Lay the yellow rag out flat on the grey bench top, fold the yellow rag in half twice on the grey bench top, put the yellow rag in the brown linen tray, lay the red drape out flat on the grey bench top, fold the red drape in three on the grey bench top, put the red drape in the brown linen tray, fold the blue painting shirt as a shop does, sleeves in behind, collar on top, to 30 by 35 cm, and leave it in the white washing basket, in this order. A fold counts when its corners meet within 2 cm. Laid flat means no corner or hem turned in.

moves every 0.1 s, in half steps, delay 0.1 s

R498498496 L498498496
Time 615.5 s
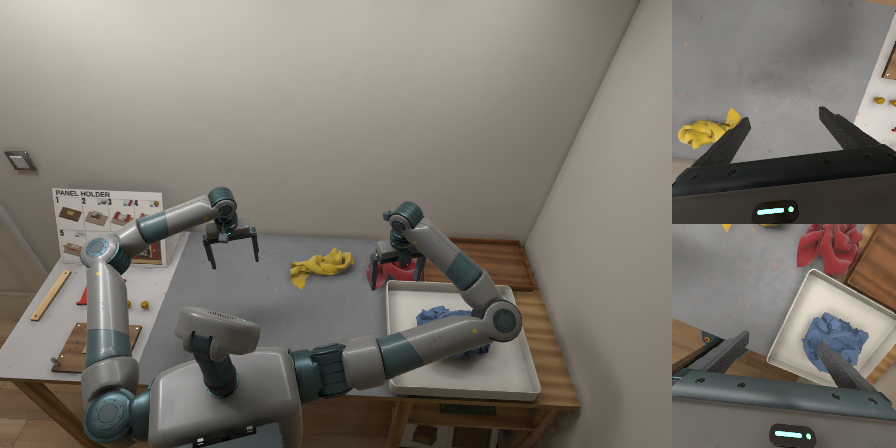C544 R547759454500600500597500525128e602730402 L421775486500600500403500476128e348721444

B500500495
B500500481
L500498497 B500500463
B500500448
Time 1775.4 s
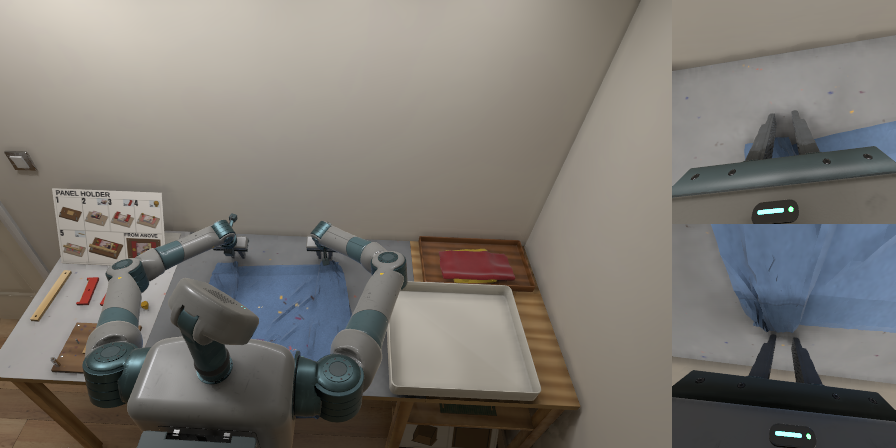C544 R494832544502591541400500504030e541743451 L406832544502592540600500496030e348757454

hold
hold
hold
hold
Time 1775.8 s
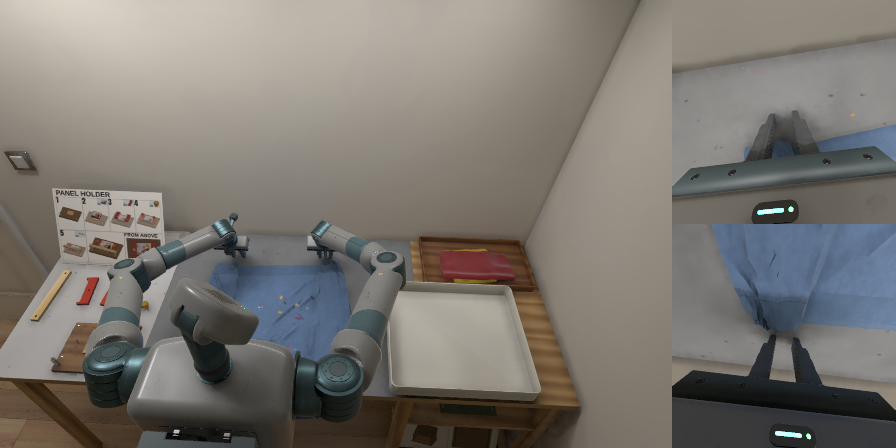C544 R494832545501591541400500504030e541743451 L406832545502591541600500495030e349757454

hold
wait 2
R500490494499500499520 L498488496500500500520
R500480492496500499500 L497478492497500500500
R501468484489500501500 L495464482490500502500
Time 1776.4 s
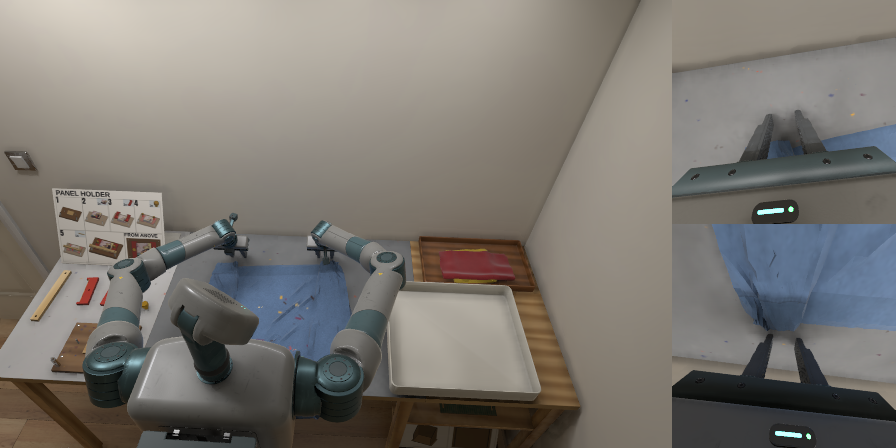C544 R494831544502591540400500504050e541743451 L406831544502592540600500496050e348757454

R504462474480500501500 L493458469482500502500
R507468463473500500500 L491464454475500501500
R508478450467500500500 L487474440467500500500
R506488443465500500500 L482486430463500502500
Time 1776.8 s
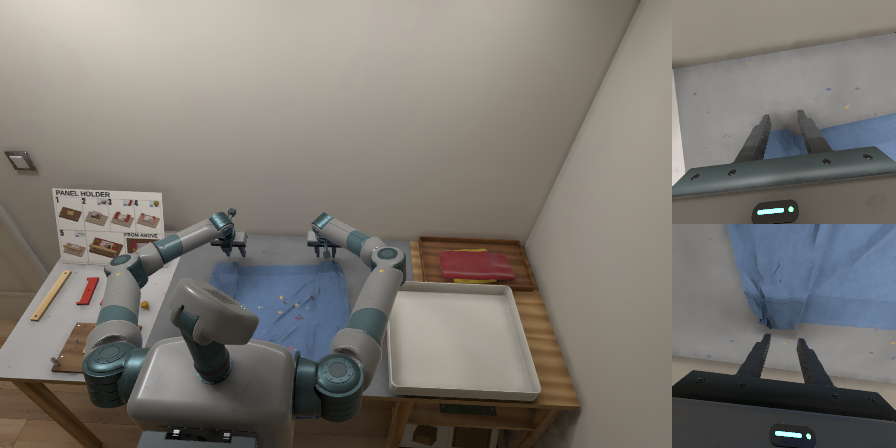C544 R495827540502595531400500504050e541740452 L405826540501595531600500496050e347754455

R506492443463500502500 L484492429463500502500
R502508450466500502500 L487508437466500502500
R500524462472500501500 L493524451472500501500
R499530475 L499532469480500501500
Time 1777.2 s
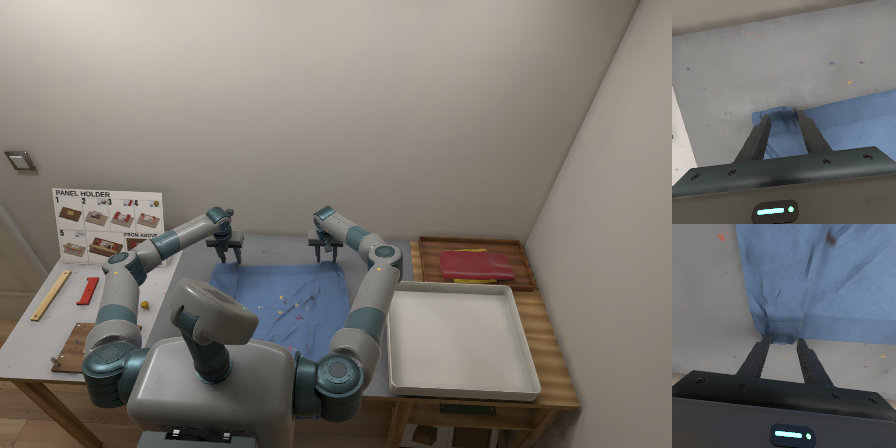C544 R495827532501600510400500504050e537739453 L402827528500599511600500496050e347752456

R499526486489500501500 L501530484
R501516493 L501520493
hold
hold
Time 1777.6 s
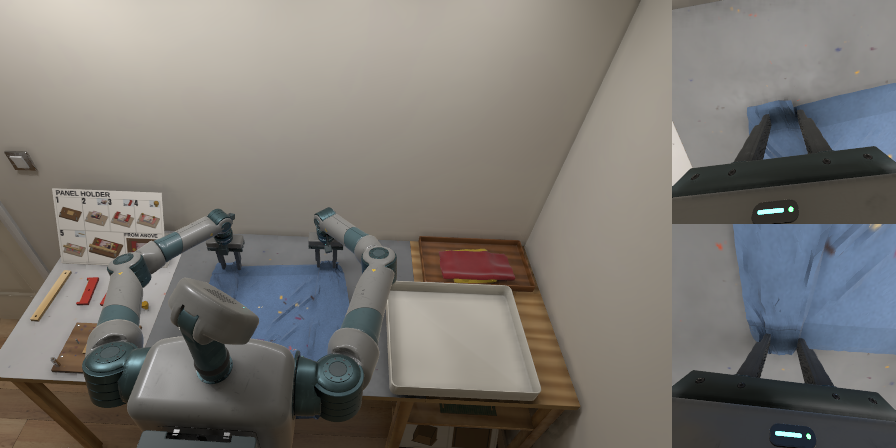C544 R495831530500600505400500504050e535741454 L402831527500600506600500496050e349753456

hold
hold
R500502497 L500500497
R500504497 L500504497
R500508497 L500506497
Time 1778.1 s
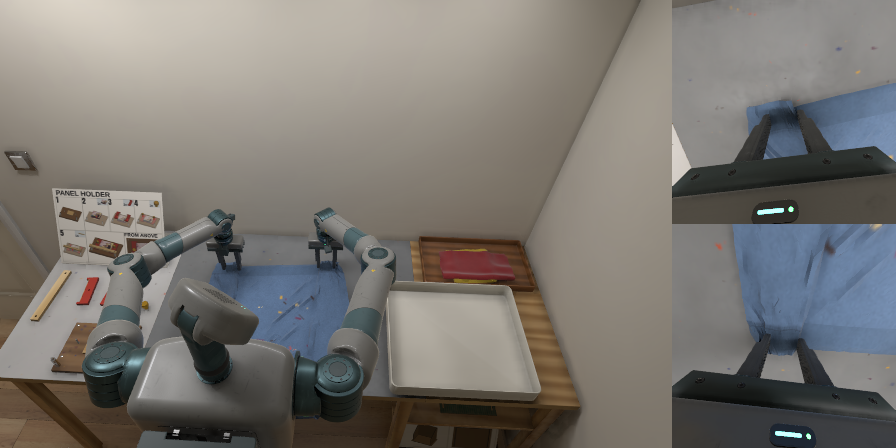C544 R495832530500600505400500504050e534742454 L402831527500600506600500496050e349754456

R500508497 L500508500
R500508497 L500508500
R500508497 L501508499
hold
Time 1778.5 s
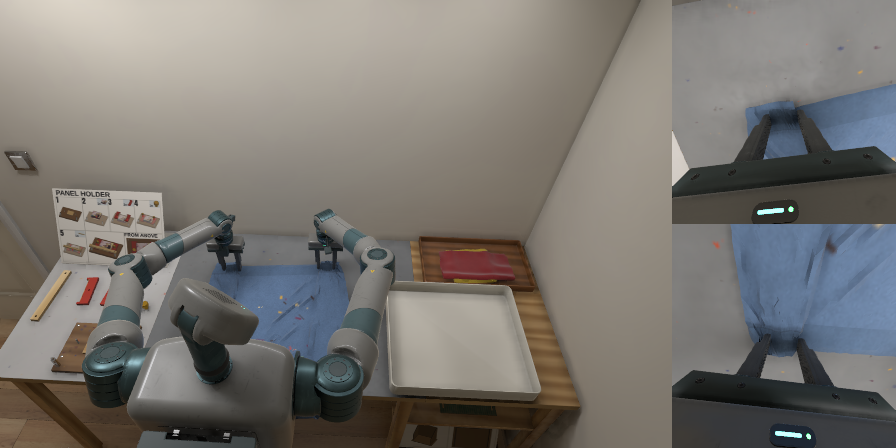C544 R495833530500600505400500504050e534743454 L402833527500600506600500496050e350754456

hold
hold
R499504499500500500490 L503504497500500500490
R494506497500500500490 L507504498500500500490
